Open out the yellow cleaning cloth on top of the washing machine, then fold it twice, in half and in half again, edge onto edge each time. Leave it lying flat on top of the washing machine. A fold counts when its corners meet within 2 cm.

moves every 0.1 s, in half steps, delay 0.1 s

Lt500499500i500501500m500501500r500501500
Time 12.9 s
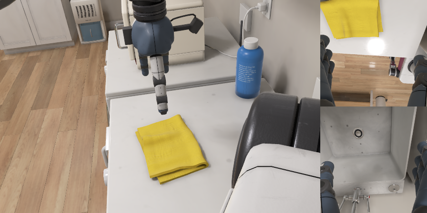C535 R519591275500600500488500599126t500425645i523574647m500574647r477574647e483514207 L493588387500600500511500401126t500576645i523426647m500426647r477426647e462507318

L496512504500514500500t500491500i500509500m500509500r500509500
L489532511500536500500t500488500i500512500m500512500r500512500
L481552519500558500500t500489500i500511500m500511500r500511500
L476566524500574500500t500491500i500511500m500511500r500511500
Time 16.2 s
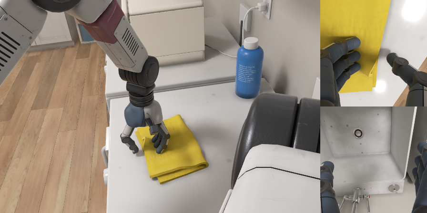C535 R519591275500600500488500599126t500425645i523574647m500574647r477574647e483514207 L479647405495600498404495472041t500530645i523471646m500471646r477471646e459524366

L461498489502504494500
L447498486500506496500
L445500486500508498500
L451500486500506500500
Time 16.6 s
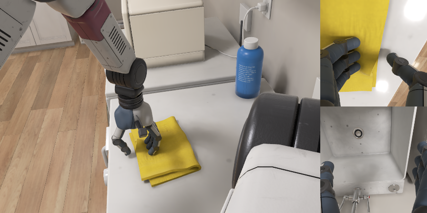C535 R519591275500600500488500599126t500425645i523574647m500574647r477574647e483514207 L471646403498600499403498475042t500530645i523471646m500471646r477471646e452519368

L461500489500506502500
L476500494
hold
hold
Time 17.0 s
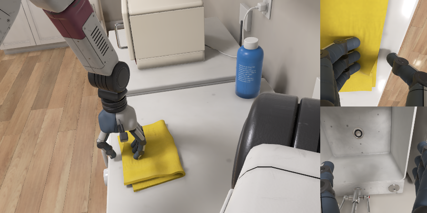C535 R519591275500600500488500599126t500425645i523574647m500574647r477574647e483514207 L464646401498600500402498478042t500530645i523471647m500471646r477471646e449518369

L500500500
L500500500500500498500t500495500i500504500m500504500r500504500
L504502500500500494500t500494500i500505500m500505500r500505500
L510504503503500490500t500494500i500505500
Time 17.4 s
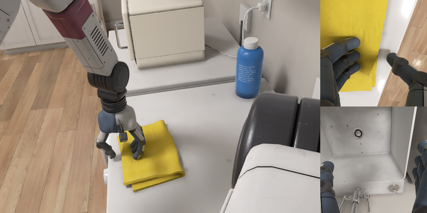C535 R519591275500600500488500599126t500425645i523574647m500574647r477574647e483514207 L464646401499600500402499478038t500528645i523472647m500472647r477473646e447517370

L510504503503500492500t500494500i500505500m500505500r500505500
L508502503500500494500t500494500i500505500m500505500r500505500
L508500503t500494499i500505500m500504500r500504500
L508500503500500498500t500494499i500504500m500504500r500504500
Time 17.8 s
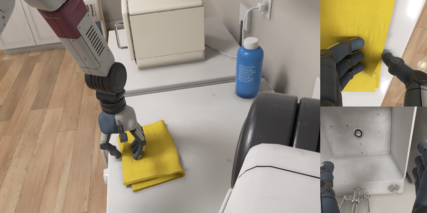C535 R519591275500600500488500599126t500425645i523574647m500574647r477574647e483514207 L466647402504600501402504478024t500521645i523480646m500479646r477479646e445517371

L508500501t500495500i500504500m500504500r500504500
L508502501500500498500t500495500i500504500m500504500r500504500
L506502500502500496500t500496500i500504500m500504500r500504500
L504500502502500496500t500495500i500504500m500504500r500504500
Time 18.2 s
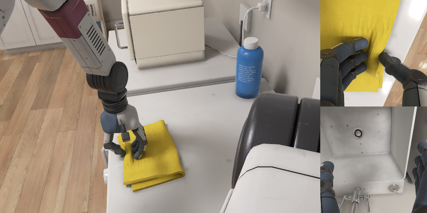C535 R519591275500600500488500599126t500425645i523574647m500574647r477574647e483514207 L468647402506600501403506478015t500516645i523484646m500483646r477484646e445518372

L502500500i500504500m500504500r500504500
L504498502i500504500m500504500r500504500
L512486503498500506500t500499500i500499500m500499500r500499500
L524472506497500514500t500495498i500501499m500501499r500501499
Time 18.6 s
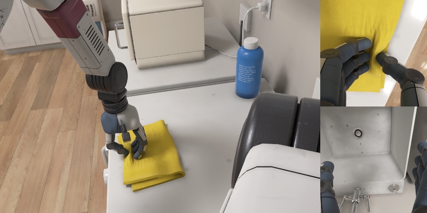C535 R519591275500600500488500599126t500425645i523574647m500574647r477574647e483514207 L469645403505600501403506478007t500512645i523488646m500488646r477488646e446517371

L532474506494500524500t500491497i500503499m500503499r500503499
L532484506494500532500t500490496i500505499m500505499r500505499e584530454
L533492509491500535500e588546457
L533494509491500535500t500493497i500503499m500505499
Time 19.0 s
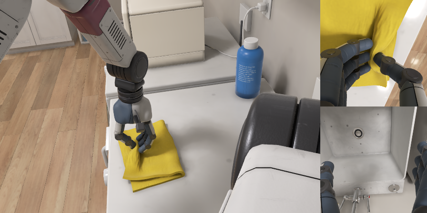C535 R519591275500600500488500599126t500425645i523574647m500574647r477574647e483514207 L475641404488599497403487479003t500508643i523491645m500487646r477491645e462523361

L534496507493500534500
L532496506494500532500t500495498
L518498503494500520500t500496498i500500501m500505499
Lt500497499i500499501m500504499r500499500
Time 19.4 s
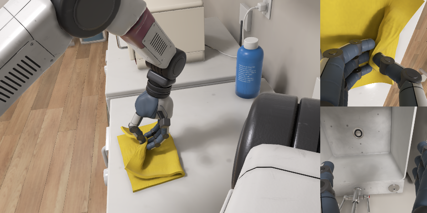C535 R519591275500600500488500599126t500425645i523574647m500574647r477574647e483514207 L481640405464593492409464480003t500507644i523493645m500487646r477492645e473534358

L500500500500500500500t500498499r500499501
L500500500
Lt500499500i500499501m500503500r500499501
hold
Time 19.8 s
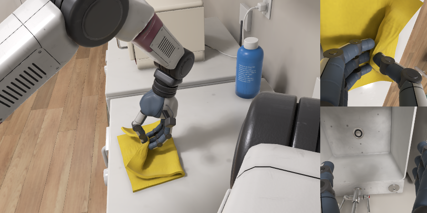C535 R519591275500600500488500599126t500425645i523574647m500574647r477574647e483514207 L481640405463593492409463480003t500508644i523492645m500487646r477491646e473534358

Lt500499500i500499500
Lt500499500
Li500499500
L502500502500500502500t500499500m500502499r500499500
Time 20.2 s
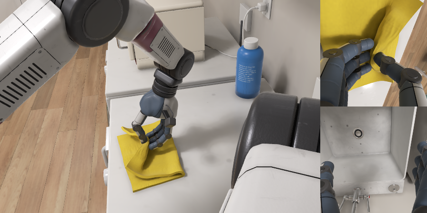C535 R519591275500600500488500599126t500425645i523574647m500574647r477574647e483514207 L481640405463593492410462480003t500509645i523491646m500488647r477491646e473534358

L517498507497498510500t500499500
L537496511496496520500t500499500
L555496516494496526500t500501500
L563496519492496529500
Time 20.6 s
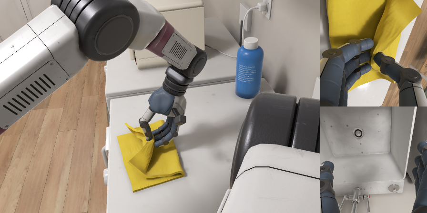C535 R519591275500600500488500599126t500425645i523574647m500574647r477574647e483514207 L490639408450586487417449480004t500509645i523490646m500488647r477490646e478545360

L559498519494496524500
L551502516499498514500t500499500
L547502514499498508500t500499500
L553504514506500494500
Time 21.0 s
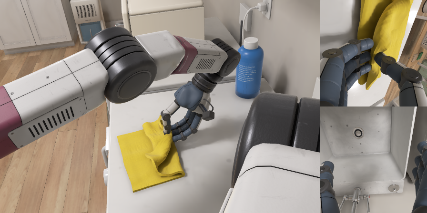C535 R519591275500600500488500599126t500425645i523574647m500574647r477574647e483514207 L501639411442580486423440479004t500510645i523490646m500488647r477490646e479569366

L559508517514504481500
L565506515518506473500
L567508515520506471500
L569510517518506469500
